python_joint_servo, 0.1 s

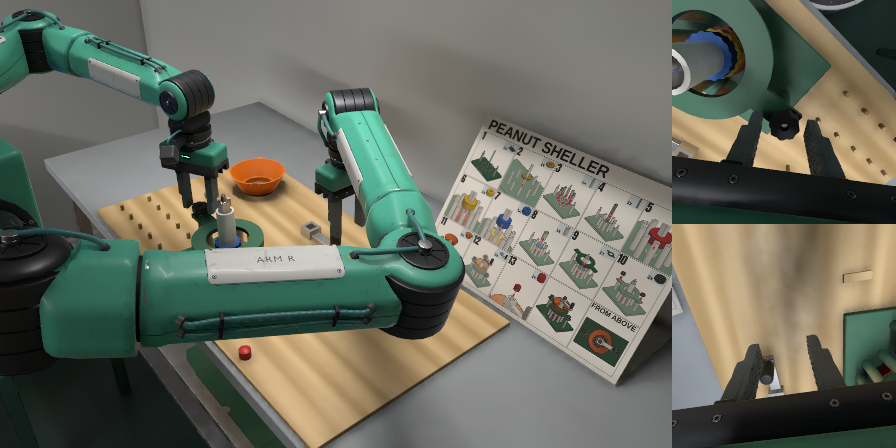R joints 81 37 -76 93 -98 98 -28, 631 -190 131, 0 0 -100, -99 14 0, 45. L joints 95 29 -96 111 92 -85 -78, 505 60 128, 0 0 -100, -34 94 0, 42. Torso joints 630. Camera -71 -777 723, 63 55 -54, 66 -75 1
right.servo_j([1.406, 0.650, -1.328, 1.627, -1.702, 1.716, -0.484])
right.gripper.move(0.045)
left.servo_j([1.651, 0.498, -1.668, 1.936, 1.614, -1.488, -1.362])
left.gripper.move(0.042)
torso.move(0.630)

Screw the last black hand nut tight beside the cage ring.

left.servo_j([1.647, 0.499, -1.665, 1.935, 1.611, -1.490, -1.093])
